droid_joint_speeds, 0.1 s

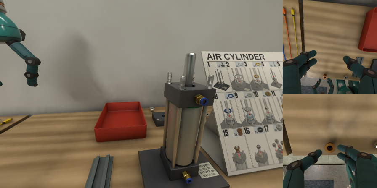R joints 115 -17 -91 57 -72 72 3, 262 282 53, 0 0 -100, 2 -100 0, 39, tips 0 -29 146, 12 27 147, -12 27 147. L joints 96 66 -78 87 -78 90 -47, 509 262 192, 1 0 -100, 2 -100 0, 68, tips 0 43 145, 12 -42 146, -12 -42 146. Torso joints 488. Base. Head -9 17. Camera 200 -14 241, 94 -14 -30, -15 -99 0

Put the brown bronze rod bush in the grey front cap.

[-0.08, -0.07, -0.07, -0.09, -0.03, -0.04, -0.03, 0.68, 0.000, 0.000, 0.000, 0.000, 0.000, 0.000, 0.000, 0.000, 0.000, 0.00, 0.00, 0.00, 0.01, 0.00, 0.00, 0.00, 0.46, 0.000, 0.000, 0.000, 0.000, 0.000, 0.000, 0.000, 0.000, 0.000, 0.000, 0.000, 0.000, 0.00, 0.00, 0.00]
